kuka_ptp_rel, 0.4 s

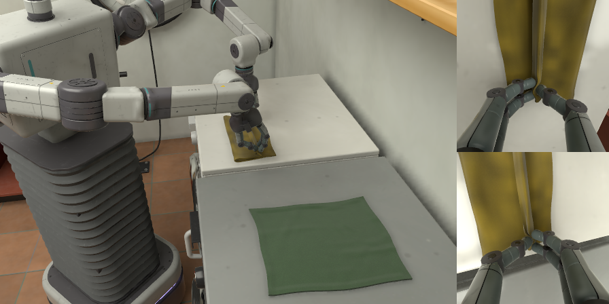R joints 95 -18 -102 46 -84 59 -163, 546 297 885, 15 32 -93, 67 66 34, 0, tips 0 -9 145, 12 6 146, -12 5 145. L joints 33 99 -41 115 -89 72 -115, 391 448 882, 0 0 -100, -70 -71 0, 0, tips 0 13 145, 12 -4 145, -12 -3 146. Torso joints 231. Camera 1121 -531 1559, -53 63 -57, 79 61 -5

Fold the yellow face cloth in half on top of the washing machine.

R: PTP_REL {A1 1.21, A2 1.83, A3 0.81, A4 3.03, A5 -0.30, A6 -1.21, A7 1.26}
R: GRIP(47.7)
R: SET_thumb({thumb_x 0.0, thumb_y -20.4, thumb_z 3.0})
R: SET_index({index_x 0.0, index_y 19.5, index_z 1.2})
R: SET_middle({middle_x 0.0, middle_y 18.5, middle_z 1.2})
L: PTP_REL {A1 0.75, A2 0.47, A3 1.15, A4 -0.11, A5 1.19, A6 1.61, A7 -0.49}
L: GRIP(40.3)
L: SET_thumb({thumb_x 0.0, thumb_y 16.7, thumb_z 2.4})
L: SET_index({index_x 0.0, index_y -16.9, index_z 1.5})
L: SET_middle({middle_x 0.0, middle_y -17.9, middle_z 1.3})
